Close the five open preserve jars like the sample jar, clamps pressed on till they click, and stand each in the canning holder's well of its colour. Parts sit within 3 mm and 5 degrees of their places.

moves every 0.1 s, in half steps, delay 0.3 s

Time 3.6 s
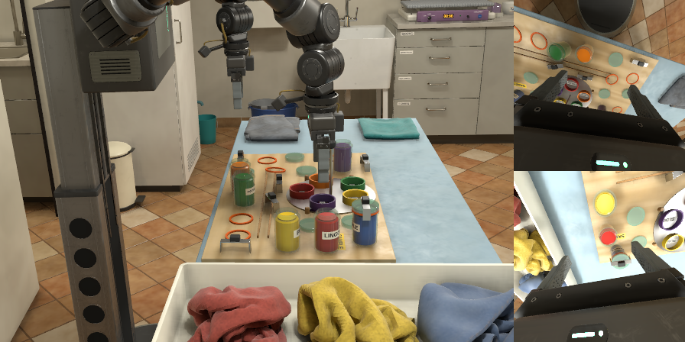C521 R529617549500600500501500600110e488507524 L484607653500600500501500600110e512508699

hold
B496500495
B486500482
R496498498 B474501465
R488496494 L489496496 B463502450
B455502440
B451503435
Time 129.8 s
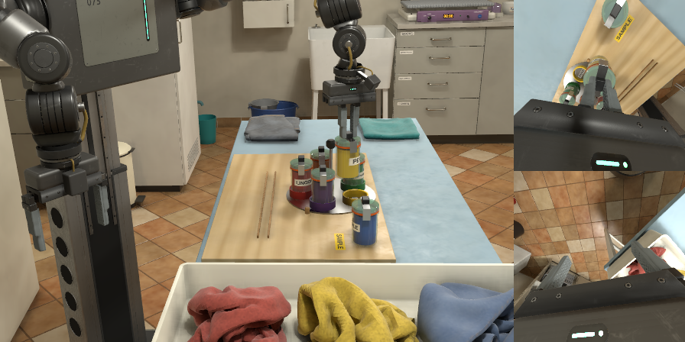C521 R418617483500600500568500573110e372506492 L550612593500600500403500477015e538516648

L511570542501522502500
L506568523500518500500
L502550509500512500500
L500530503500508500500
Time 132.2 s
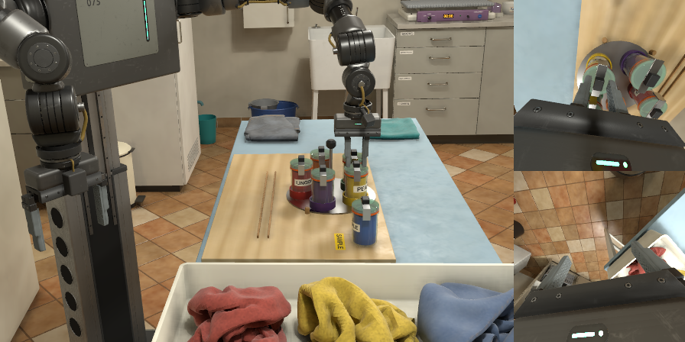C521 R418617483500600500568500573110e372506492 L557640614500600500400500508029e544536663

L492442506502498499533
L478424515
L459414525500500500500e498442545
L442414533e496442552
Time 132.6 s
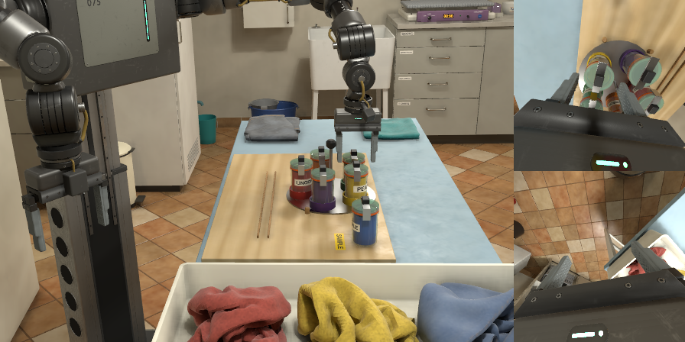C521 R418617483500600500568500573110e372507492 L557635614500600500400500507079e545534664

L433420538e494446556
L436434538
L445448531
L458466524
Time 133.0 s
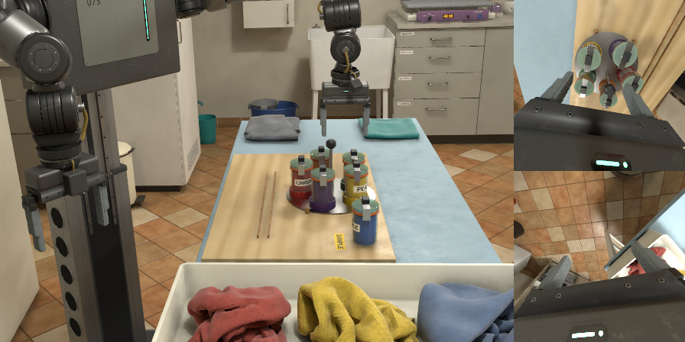C521 R418617483500600500568500573110e372506492 L549619619500600500400501507090e544523673

L471484515
L485496510
L494500505
hold
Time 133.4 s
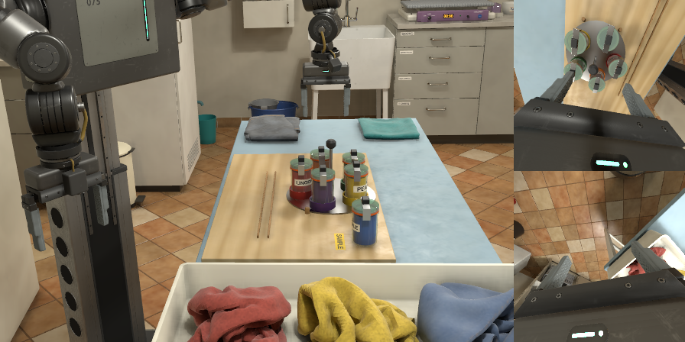C521 R418617483500600500568500573110e372506492 L539609625501600500400501507090e543517681

hold
hold
hold
hold
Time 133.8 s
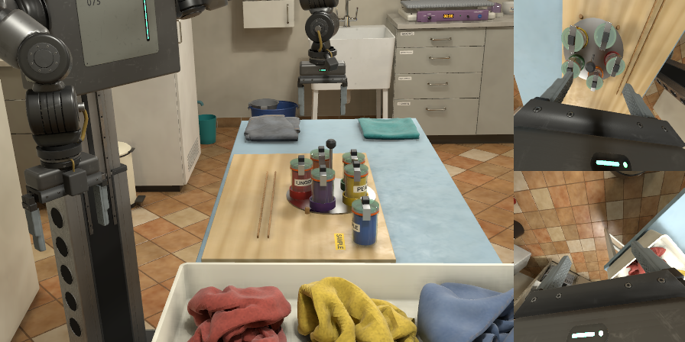C521 R418617483500600500568500573110e372506492 L537609626500600500400500507090e543516682

hold
hold
hold
hold
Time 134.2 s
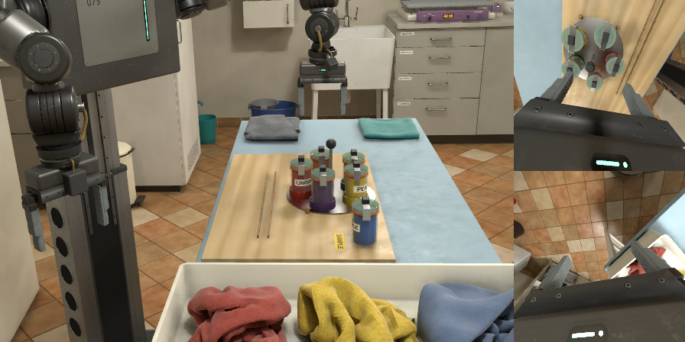C521 R418617483500600500568500573110e372506492 L537609626500600500400500507090e543516682

hold
hold
hold
hold
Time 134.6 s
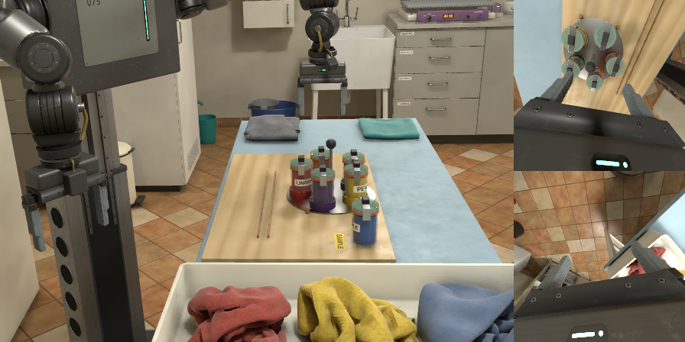C521 R418617483500600500568500573110e372506492 L537609626500600500400500507090e543516682

done
